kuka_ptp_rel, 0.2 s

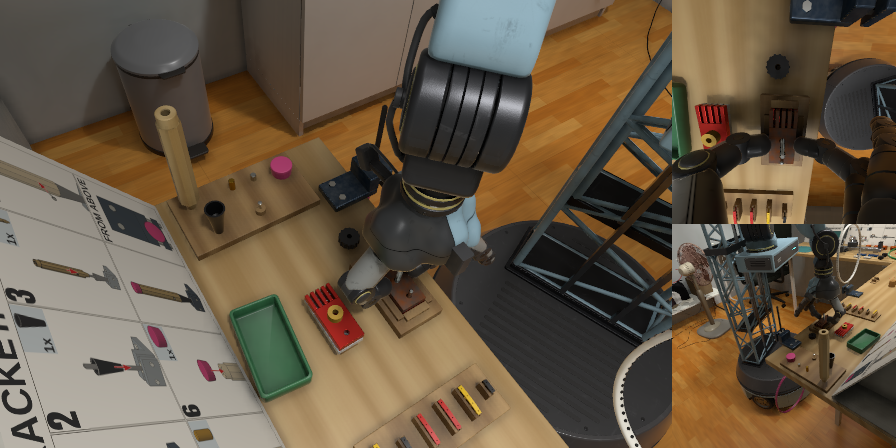R joints 77 44 47 131 -65 34 -136, 441 -286 31, 0 -1 -100, -93 37 0, 26, tips 0 -28 158, 30 114 165, 0 22 160, -30 113 166. Torso joints 479. Camera 744 -207 578, -49 -28 -83, -58 81 7

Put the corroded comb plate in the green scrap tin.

PTP_REL {A1 0.16, A2 -0.13, A3 0.22, A4 -0.01, A5 0.29, A6 0.13, A7 -0.25}
GRIP(11.5)
SET_thumb({thumb_x 0.0, thumb_y 1.1, thumb_z 0.2})
SET_index({index_x 0.0, index_y -5.2, index_z 2.9})
SET_middle({middle_x 0.0, middle_y -2.9, middle_z -0.4})
SET_ring({ring_x 0.0, ring_y -4.2, ring_z 3.0})
